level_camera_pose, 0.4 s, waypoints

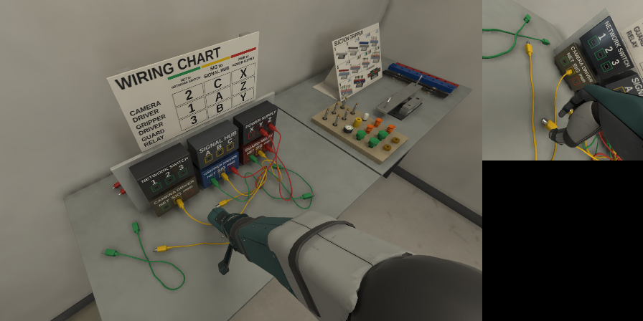R -48 656 301, 14 97 19, -72 -3 69, 16, tips 15 25 125, 15 68 126, 7 43 74. Base. Head 53 49. Camera 698, 0 75 66, 100 0 0
R488664325514597519428497569016t500500500i500500500m500500500 B500500500 E500500

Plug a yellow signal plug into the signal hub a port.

R488665326521591536415499553016i499500500m499500500
